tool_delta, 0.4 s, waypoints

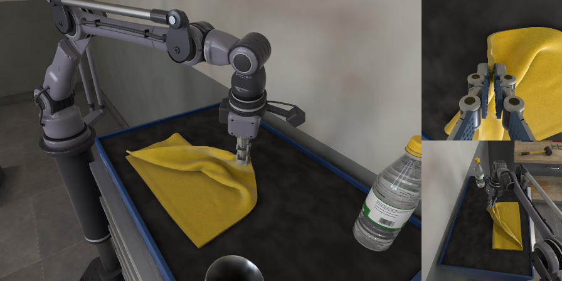R 76 348 455, 6 97 23, -26 24 -93, 4. Camera 424, 1 56 83, 100 -2 0

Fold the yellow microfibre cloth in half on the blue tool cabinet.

R496533485513505516496
